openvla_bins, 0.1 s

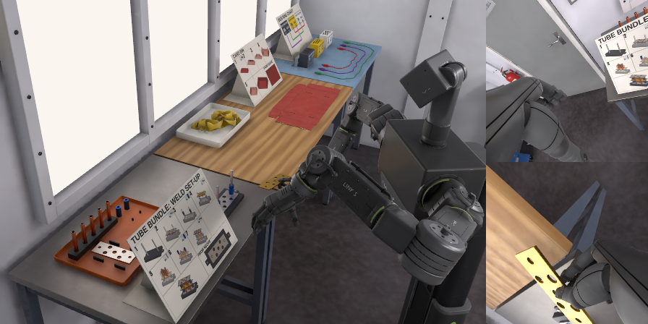R 152 82 2086, -90 -25 34, -3 84 53, 0, tips 11 32 104, 17 44 106, 1 42 105, -8 36 47, -18 35 43. L 78 148 1225, -4 85 53, 99 -3 12, 81, tips 13 10 103, 18 -89 104, 3 -90 105, -11 -90 102, -24 -88 86. Base. Camera 2071, 4 -85 -53

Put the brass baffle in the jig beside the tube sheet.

127 128 128 128 128 128 0 127 128 127 128 128 128 128 128 128 128 128 128 128 129 127 128 128 128 128 128 128 255 128 128 128 128 128 128 128 128 128 128 128 128 128 128 128 128 128 128
